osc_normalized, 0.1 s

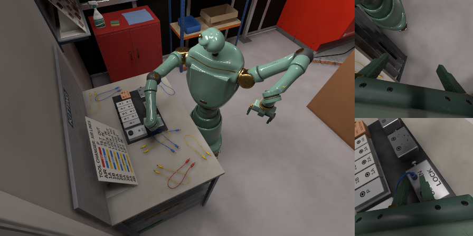R 506 -227 931, -53 -43 -73, -60 80 -3, 26. L 284 392 1118, -14 -3 -99, 1 100 -3, 110. Base. Camera 1112 326 2020, -52 -30 -80, -51 86 0

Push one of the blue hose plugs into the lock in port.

[0.092, 0.056, 0.055, -0.007, -0.171, -0.041, 0.44, 0.000, 0.000, 0.000, 0.000, 0.000, 0.000, -1.00, 0.000, 0.000, 0.000]
